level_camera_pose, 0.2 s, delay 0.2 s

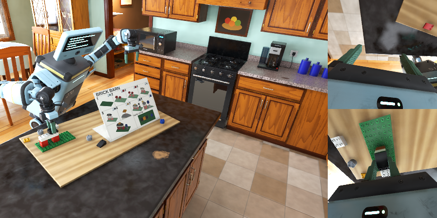R -564 732 1061, 0 100 0, 75 0 -66, 31. L -222 538 1823, 0 100 0, -62 0 -78, 110. Base. Camera 831, 3 47 88, 100 -7 0
R359683515500600500575500434031 L444634706500600500438500422110 B500500500

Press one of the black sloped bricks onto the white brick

R359682516500600500575500434000 L445634706
